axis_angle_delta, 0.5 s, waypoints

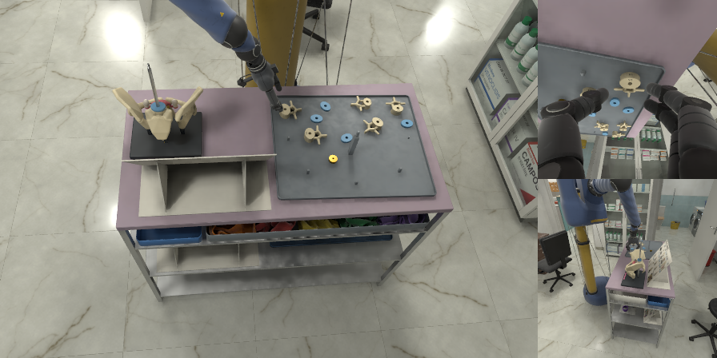R 328 -458 980, 20 35 -91, -86 52 1, 60, tips 0 -42 177, 15 40 178, -15 40 178. Base. Camera 1013 -1221 2159, -34 38 -86, 67 74 6

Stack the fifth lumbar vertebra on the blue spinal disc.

position: 1.3 3.2 -7.6; rotation: -0.34 -0.09 0.94 1.1; gripper: 6.0; thumb: 0.0 0.0 0.0; index: 0.0 0.0 0.0; middle: 0.0 0.0 0.0
